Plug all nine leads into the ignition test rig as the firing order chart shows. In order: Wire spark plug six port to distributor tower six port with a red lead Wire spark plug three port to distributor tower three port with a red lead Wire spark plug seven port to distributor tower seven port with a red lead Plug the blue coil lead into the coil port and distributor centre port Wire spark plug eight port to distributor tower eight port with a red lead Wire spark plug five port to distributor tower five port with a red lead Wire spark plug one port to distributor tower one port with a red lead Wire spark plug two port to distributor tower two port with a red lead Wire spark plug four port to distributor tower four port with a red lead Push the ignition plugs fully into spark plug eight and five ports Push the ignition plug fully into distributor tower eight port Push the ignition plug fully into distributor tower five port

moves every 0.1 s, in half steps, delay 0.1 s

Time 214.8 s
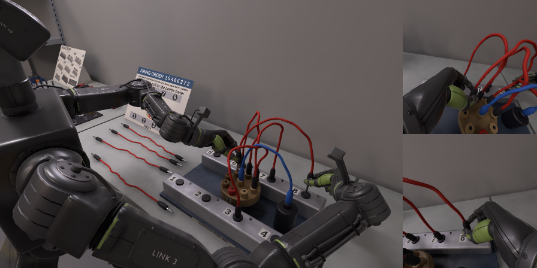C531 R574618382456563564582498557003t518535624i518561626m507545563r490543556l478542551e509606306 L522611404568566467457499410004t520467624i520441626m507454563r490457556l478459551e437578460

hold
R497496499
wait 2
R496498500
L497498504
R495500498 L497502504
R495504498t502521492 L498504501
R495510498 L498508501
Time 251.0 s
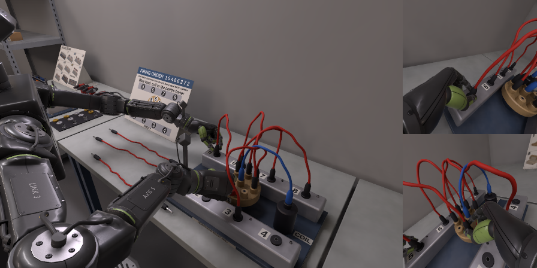C531 R513620389525560576595498470002t516536623i515561625m507545562r490544556l478542551e451573292 L509627439538562431412503453002t517465624i516441624m507455563r490457556l478458551e396601487

R498524501 L497522495
R500526500 L499524494
R500526500t505539477 L499524494
R501524502 L499522494
R500520500 L499516494
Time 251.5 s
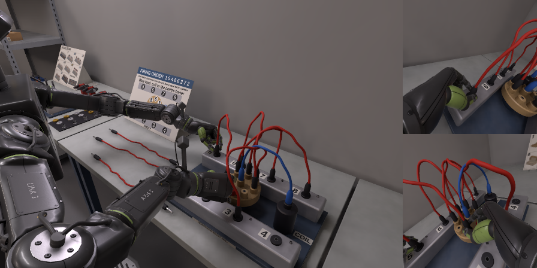C531 R513621389527559577595496470002t519537623i516561625m506545562r490544556l478542551e452573292 L508627439539561431412504453002t518464624i516440624m507455563r490457556l478458551e396602486

R500512500 L499510494
R500506500 L500502496
R500502500 L499498494
R500498500 L497496495
L497496495
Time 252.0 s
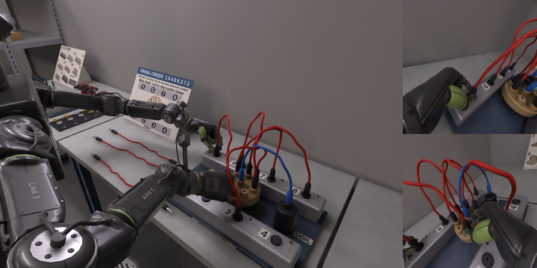C531 R513620389526559576595497470002t517536623i516561625m507545562r490544556l478542551e451573292 L508627438538562431412503453002t517464624i516440624m507455563r490457556l478458551e396601487

hold
L497496495
Lt506461477
Rt505531485i507467484 Lt504469485i506531484
Rt502511496i502488496 Lt502489496i502511496
Rt500499500i500501500 Lt500501500i500499500
Rt500498500i500504500 Lt500503500i500497500
Rt501497500i500506500 Lt500504500i500496500
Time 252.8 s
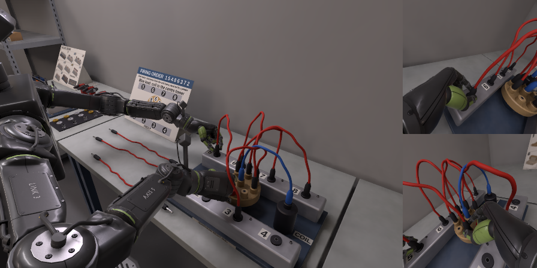C531 R514620389526560576595497470006t516532624i515562625m507545562r490544556l478542551e451573292 L509626438538562431412503453006t517467624i516437624m507455563r490457556l478458551e396601487

Rt500494500i500507500m500499505r500498503l500498504
Rt499494500i499502500m500497506r500499503l500499503
Rm500500506r500499505l501498506 Lt500504500m500501503r500502502l500501501
Rt499499500m500500503r500499502l501499503 Lt499503501i500500501m500501507r500501504l500501503
Ri500499500m500500502r501497504l500500503 Lm500502507r500502507l501503504
